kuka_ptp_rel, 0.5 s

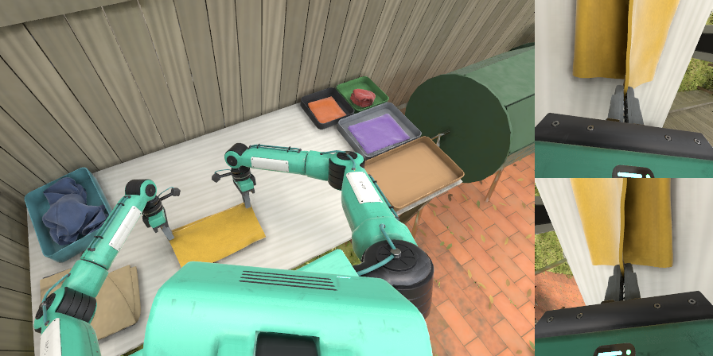R joints 58 28 -82 72 88 -92 -46, 551 -164 87, -47 7 -88, 88 0 -47, 3. L joints 48 21 -61 70 71 -103 -47, 555 135 88, -46 -7 -88, -89 0 46, 3. Torso joints 804. Base. Camera 79 4 1067, 47 -25 -85, -44 -90 2

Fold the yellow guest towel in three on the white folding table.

R: PTP_REL {A1 -0.33, A2 -1.92, A3 -0.01, A4 -4.31, A5 0.29, A6 -0.29, A7 -2.45}
R: GRIP(4.5)
L: PTP_REL {A1 0.51, A2 -1.71, A3 -0.30, A4 -4.69, A5 -0.01, A6 0.14, A7 -2.42}
L: GRIP(0.0)
